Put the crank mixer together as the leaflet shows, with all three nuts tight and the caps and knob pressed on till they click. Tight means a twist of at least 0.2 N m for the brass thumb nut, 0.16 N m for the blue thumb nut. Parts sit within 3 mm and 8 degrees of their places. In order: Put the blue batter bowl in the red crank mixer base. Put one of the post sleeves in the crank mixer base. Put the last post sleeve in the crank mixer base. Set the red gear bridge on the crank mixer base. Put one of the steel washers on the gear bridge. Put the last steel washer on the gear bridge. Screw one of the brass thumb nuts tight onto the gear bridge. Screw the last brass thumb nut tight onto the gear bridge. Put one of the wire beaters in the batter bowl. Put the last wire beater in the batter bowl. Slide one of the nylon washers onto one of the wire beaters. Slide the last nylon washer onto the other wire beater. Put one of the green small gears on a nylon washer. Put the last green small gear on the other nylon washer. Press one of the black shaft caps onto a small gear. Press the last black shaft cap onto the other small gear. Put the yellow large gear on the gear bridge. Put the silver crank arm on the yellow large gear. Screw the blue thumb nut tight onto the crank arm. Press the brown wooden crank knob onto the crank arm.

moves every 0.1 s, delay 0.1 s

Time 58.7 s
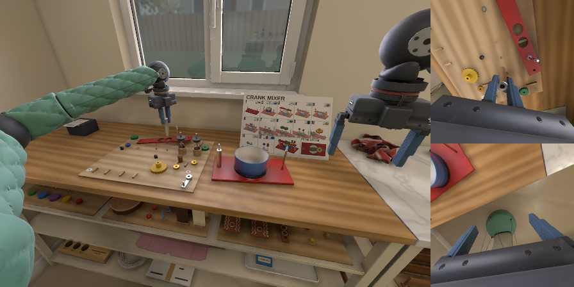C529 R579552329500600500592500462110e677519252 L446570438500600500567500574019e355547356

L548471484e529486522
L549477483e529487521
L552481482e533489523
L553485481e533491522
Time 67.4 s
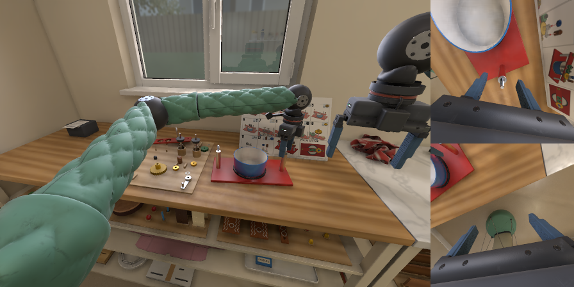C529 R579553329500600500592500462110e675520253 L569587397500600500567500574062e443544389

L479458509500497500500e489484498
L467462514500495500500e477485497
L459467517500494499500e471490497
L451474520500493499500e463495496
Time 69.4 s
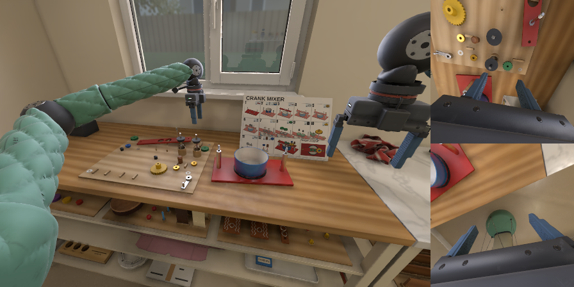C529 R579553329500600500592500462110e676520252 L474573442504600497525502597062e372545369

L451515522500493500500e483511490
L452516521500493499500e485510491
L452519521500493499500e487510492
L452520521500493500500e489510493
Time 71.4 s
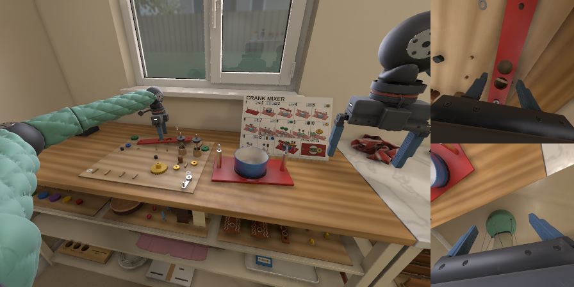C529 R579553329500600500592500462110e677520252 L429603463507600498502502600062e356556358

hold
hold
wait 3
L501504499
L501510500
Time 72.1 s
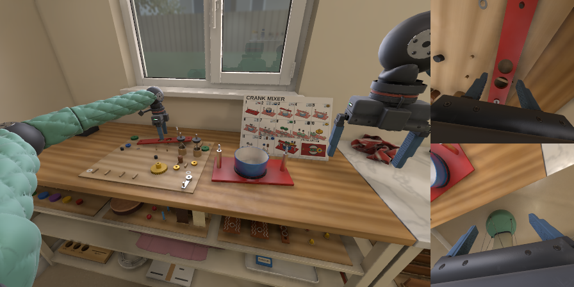C529 R579553329500600500592500462110e677520252 L429604463507600498502502600062e356556358

L501513500
L501512500
L501509499
L500506499
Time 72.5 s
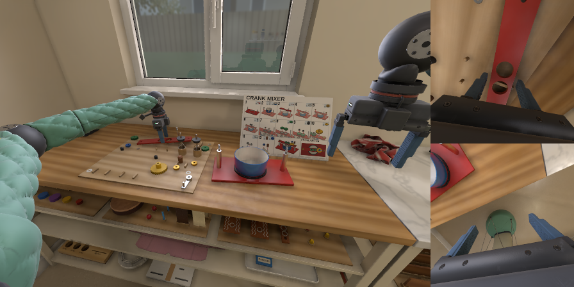C529 R579553329500600500592500462110e677520252 L430609464507600498502502600062e357558358

hold
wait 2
L501498498500500500478
hold
hold
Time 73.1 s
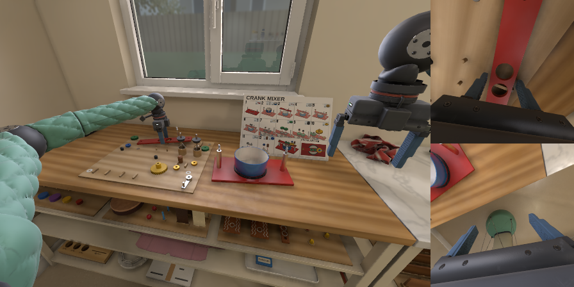C529 R579553329500600500592500462110e677520252 L430610464507600498502502600062e356558358

hold
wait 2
L500495499
L500488499500500501500
L500483499501500503500
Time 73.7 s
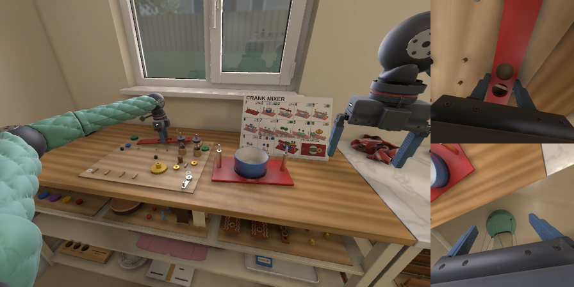C529 R579553329500600500592500462110e677520252 L429610463507600497502502600050e357558358

L499481499502500506500e508492506
L499483499503500506500e509492508
hold
hold
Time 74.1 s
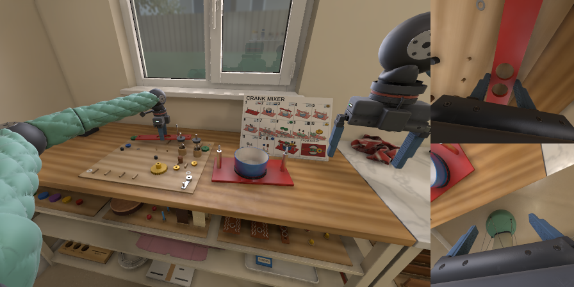C529 R579553329500600500592500462110e677520252 L429605464500600500502500600050e357556359

hold
hold
L505488496500500500500
L511479493
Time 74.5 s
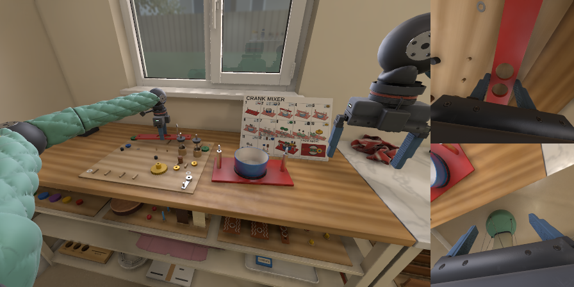C529 R579553329500600500592500462110e677520252 L429605464500600500502500600050e357555359

L520470488
L527468483
L535467479500501500500e514490511
L541468476e516489512
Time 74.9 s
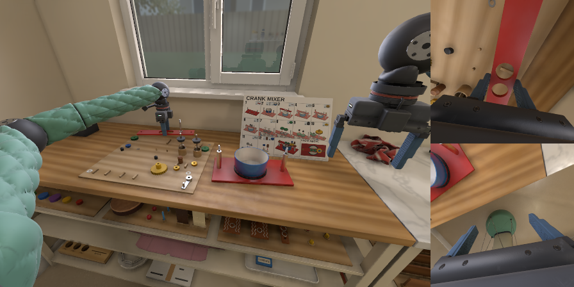C529 R579553329500600500592500462110e677520252 L437594458500600500502500600050e359552360

L546471474500501500500e518490513
L547476472e518495513
L549479471500502500500e521494515
L548482471e522493515
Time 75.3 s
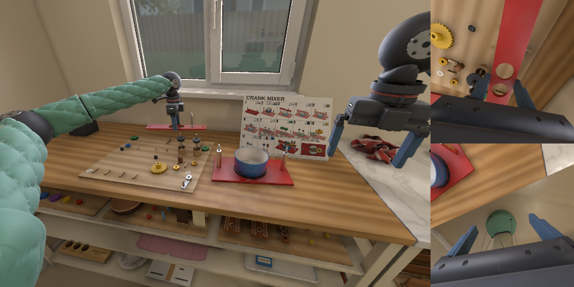C529 R579553329500600500592500462110e677520252 L456583448500600501503499600050e364548364

L550485470e524494516
L549487471499501500500e525496516
L550489470e529496518
L551491469e529495517
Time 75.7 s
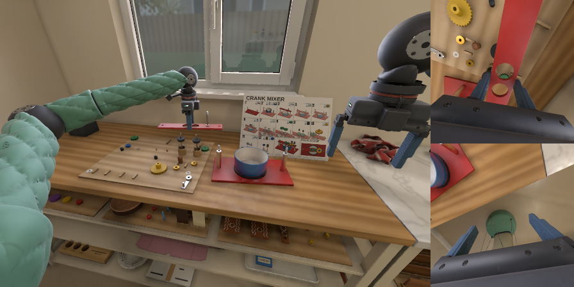C529 R579553329500600500592500462110e676520252 L476578436500600500505500600050e373545369

L551492470500501499500
L550493470500502499500
L550495470
L552497469500501500500e538496518
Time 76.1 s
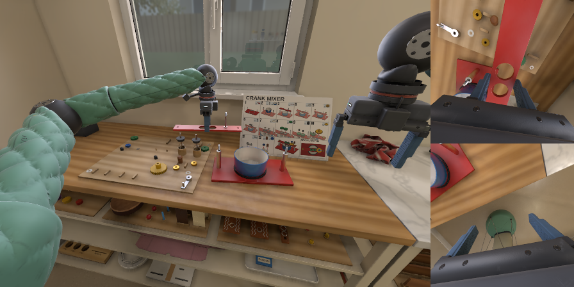C529 R579553329500600500592500462110e676520252 L496576424500600500507500600050e384543375

L552499470500501500500e539495517
L550499470e539498516
L549501470500501500500e542500516
L548502471500502500500e543500515
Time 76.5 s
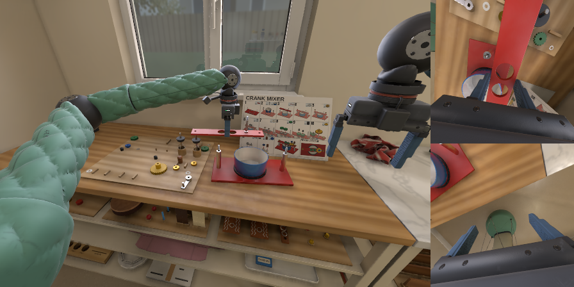C529 R579553329500600500592500462110e676520252 L517577412500600500508500600050e398541381

L541503475e538500512
L534504479e531501509
L524504485
L517503489
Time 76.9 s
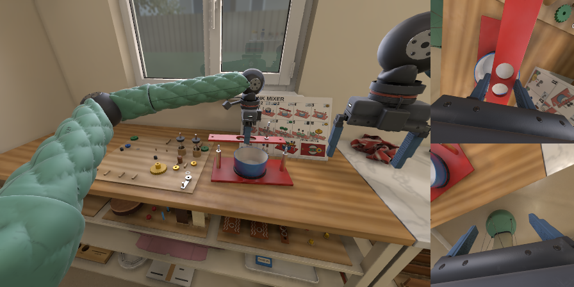C529 R579553329500600500592500462110e676520252 L533579402500600500509500600050e410540384

L509501494
hold
hold
L498497499
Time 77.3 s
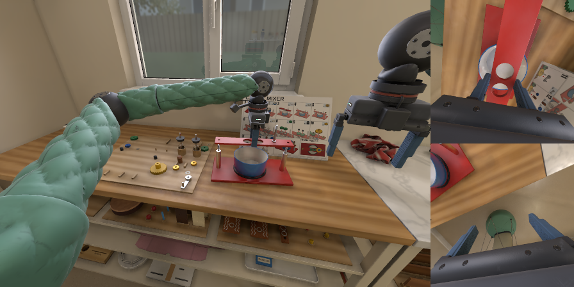C529 R579553329500600500592500462110e676520252 L537580400500600500509500600050e412541385

hold
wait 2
L498498500
hold
L498498499
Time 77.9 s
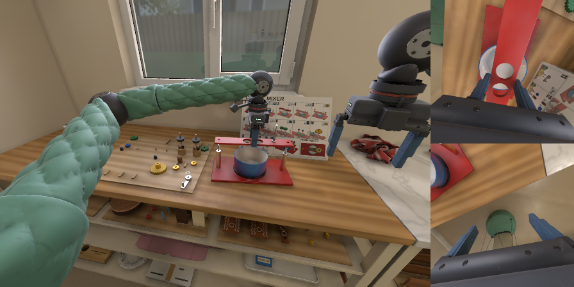C529 R579553329500600500592500462110e676520252 L536580400500600500509500600050e412541385

hold
hold
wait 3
L500501499
L500504499
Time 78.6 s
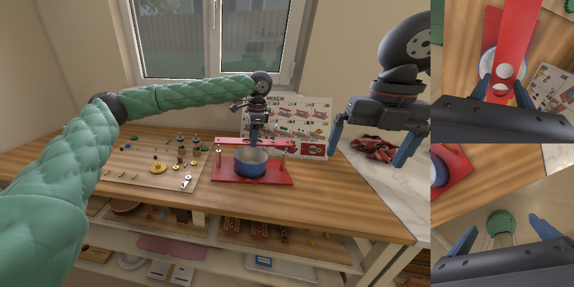C529 R579553329500600500592500462110e676520252 L536580400500600500509500600050e412541385

L500506499
L499504500500500499500
L499501500
hold
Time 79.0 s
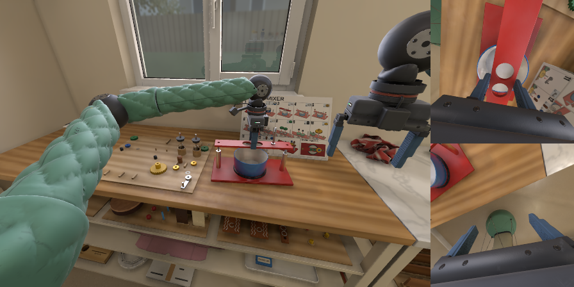C529 R579553329500600500592500462110e676520252 L536583400500600500509500600050e411543385

hold
L499500499
L499502499501500500500
L499503499
L500503498
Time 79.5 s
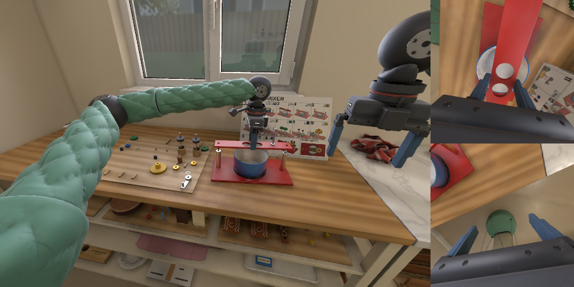C529 R579553329500600500592500462110e676520252 L536584400500600500509500600050e411543385

L500504498
L499506499
L499507499
L499507499
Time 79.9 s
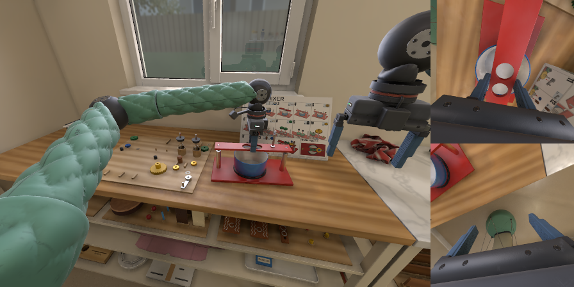C529 R579553329500600500592500462110e676520252 L536587400500600500509500600050e411545385

L500506499
L500505499
L499502499
L499499499
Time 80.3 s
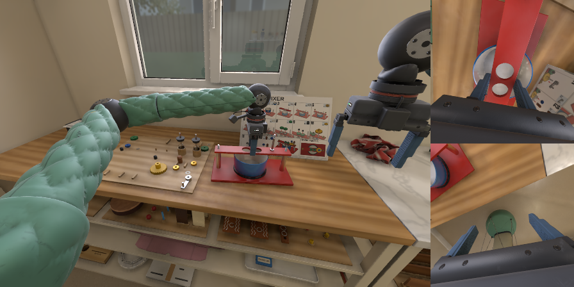C529 R579553329500600500592500462110e676520252 L536590400500600500509500600050e411546385

hold
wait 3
L500499499
hold
hold
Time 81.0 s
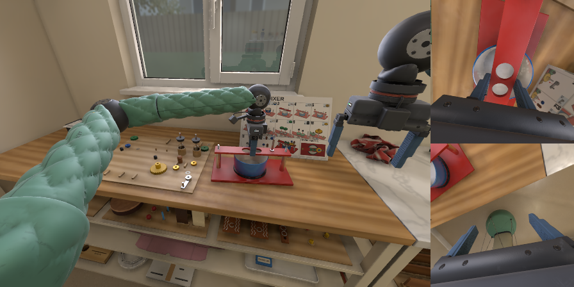C529 R579553329500600500592500462110e676520253 L536590400500600500509500600050e411546385

hold
L500500500500500500515
L500500500500500500510
hold
L499500499
hold
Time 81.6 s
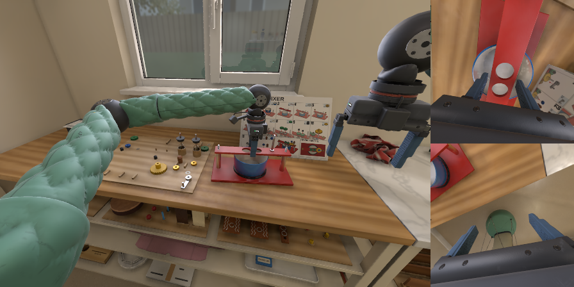C529 R579553329500600500592500462110e676520253 L537591400500600500509500600060e411547385

hold
hold
hold
L499491500
L496485500500501500500e503493500
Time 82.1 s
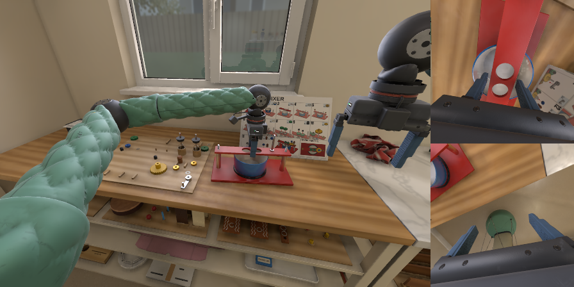C529 R579553329500600500592500462110e676520252 L536590400500600500509500600060e411546385

L488482502500502500500
L479485505500503500500
L468487510500504500500
L458488513500505500500
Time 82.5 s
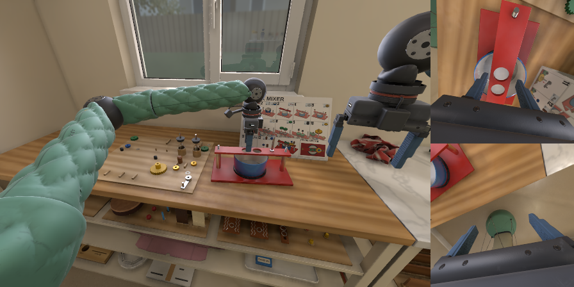C529 R579553329500600500592500462110e676520253 L529584403500600500514500599060e404544383

L451490515500506500500e464502488
L448491516500507500500e463501486
L446492517500507500500e461503484
L445493517500507500500
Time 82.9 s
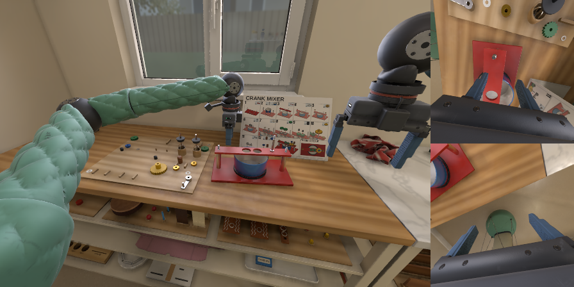C529 R579553329500600500592500462110e676520253 L508581410501600500523500597060e387544377

L447495516500507501500
L446496517500507501500
L447498516500507500500e469505482
L447499516500507500500e469505481
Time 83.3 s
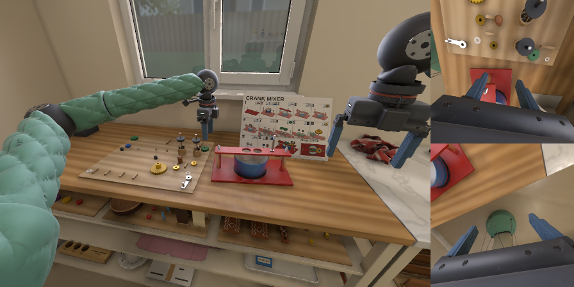C529 R579553329500600500592500462110e676520253 L486580417500600500533500595060e371547369

L447499516501507501500e471506481
L447500516501507501500e473506481
L446502516500507501500e476507482
L447502517500507500500e477507482
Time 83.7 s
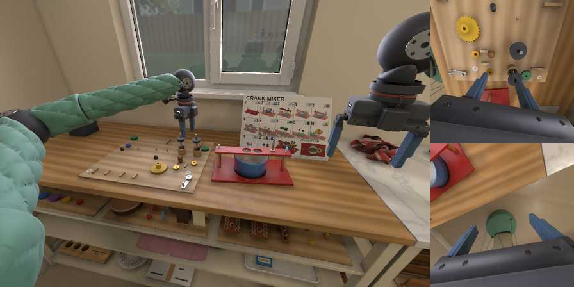C529 R579553329500600500592500462110e676520253 L464580425500600500542500591060e358548359

L448504516500507500500e478507482
L448505516500506500500e481505483
L448507516500507501500
L448508516501507501500
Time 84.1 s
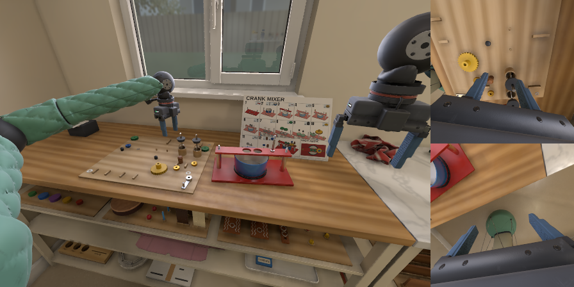C529 R579553329500600500592500462110e677520253 L443583432500600500551500586060e348550351

L449510516501507500500
L449513515500506500500
L449516515500507500500
L450519515500507501500e491504490
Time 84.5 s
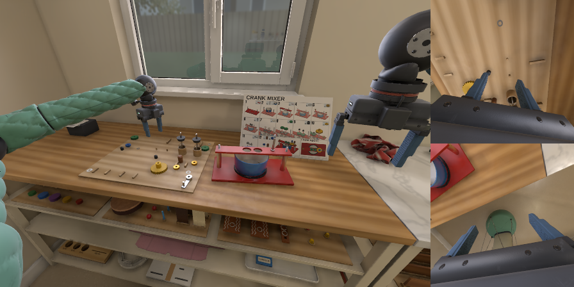C529 R579552329500600500592500462110e677520253 L422589439501600500559500581060e341554343

L453522515501506501500
L457524513501506500500
L465525510501505500500
L472522508
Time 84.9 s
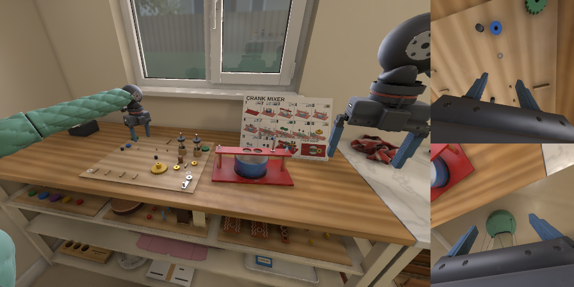C529 R579553329500600500592500462110e677520252 L404600446501600500566500575060e337556338

L482517505500502501500
L488512503
L495506501500501500500
hold
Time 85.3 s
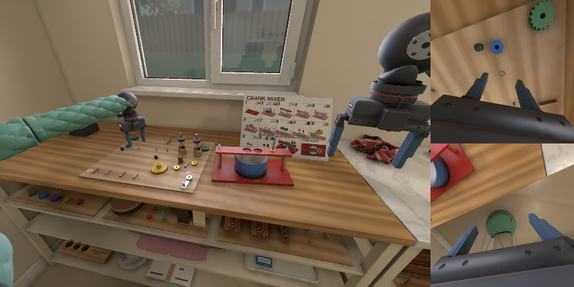C529 R580553329500600500592500462110e677520252 L398606448500600500567500574060e336558337

hold
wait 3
L502497498
hold
hold
